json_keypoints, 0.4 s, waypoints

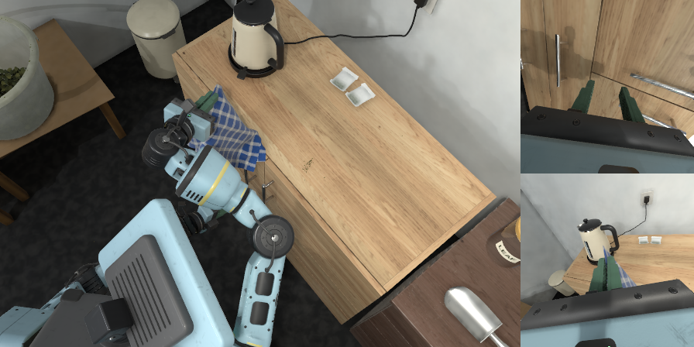R 726 -108 798, 88 -36 -31, -38 -93 0, 4. L 634 -121 280, 65 -65 -39, 28 -28 92, 44. Camera 121 -319 1767, 39 6 -92, 12 -99 -2
{"right": {"points": [620.4, -64.6, 835.5, 730.4, -96.7, 798.0, 721.4, -118.6, 797.9]}, "left": {"points": [555.8, -42.9, 327.1, 642.8, -129.8, 309.4, 624.8, -112.1, 250.4]}}

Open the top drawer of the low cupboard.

{"right": {"points": [625.4, -7.3, 789.8, 732.9, -43.4, 748.4, 722.1, -66.5, 748.3]}, "left": {"points": [557.4, -54.8, 314.8, 643.9, -141.4, 293.3, 624.6, -122.4, 235.1]}}
